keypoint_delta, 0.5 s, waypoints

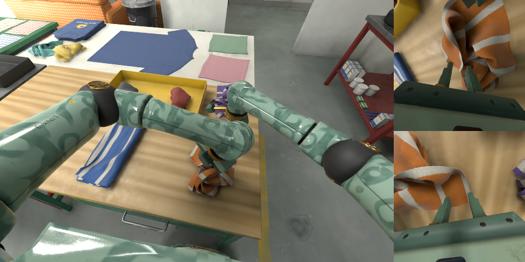R 127 528 381, 0 100 0, 7 0 100, 40. L 28 492 270, -24 93 29, 59 37 -71, 30. Base. Head 10 52. Camera 1406, 0 79 62, 100 0 0

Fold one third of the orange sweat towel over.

R500515500 L492526507
